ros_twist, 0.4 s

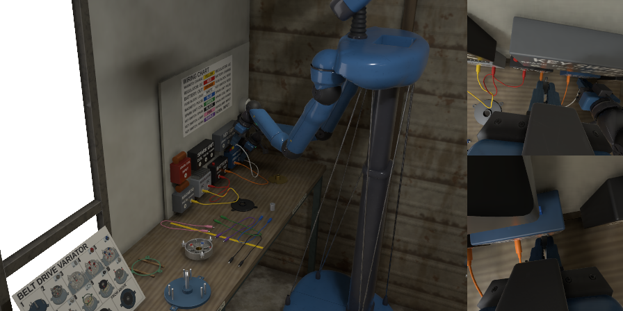R 631 -197 57, 50 1 -87, 1 -100 0, 11. L 603 -35 218, 46 -2 -89, -5 -100 0, 11. Base. Camera -474 2189 1256, 40 -82 -41, -90 -44 1

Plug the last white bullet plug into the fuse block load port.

right_twist: {linear: {x: -0.001, y: 0.001, z: 0.000}, angular: {x: 0.00, y: 0.00, z: 0.00}}
right_gripper: {position: 0.026}
left_twist: {linear: {x: 0.000, y: 0.000, z: 0.000}, angular: {x: 0.00, y: 0.00, z: 0.00}}
left_gripper: {position: 0.000}
cmd_vel: {linear: {x: 0.000, y: 0.000}, angular: {z: 0.000}}
